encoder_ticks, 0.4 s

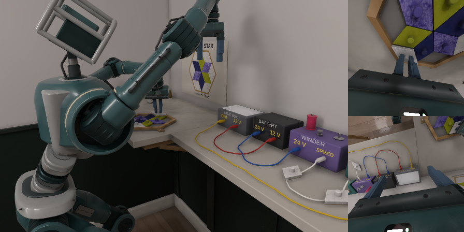R joints 134 11 -103 49 -54 115 -139, 488 -110 298, 0 0 -100, 0 100 0, 110. L joints 108 43 -95 117 -87 101 -50, 412 192 41, 15 24 -96, -84 54 0, 13. Torso joints 244. Base. Camera -94 -894 373, 46 84 -29, 87 -49 -3
3570,2178,877,2606,1431,3357,464,110,3281,2536,966,3382,1060,3199,1479,13,244,0,0,2048

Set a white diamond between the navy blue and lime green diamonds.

3570,2179,877,2606,1431,3357,464,110,3276,2538,963,3383,1053,3195,1478,9,244,0,0,2048
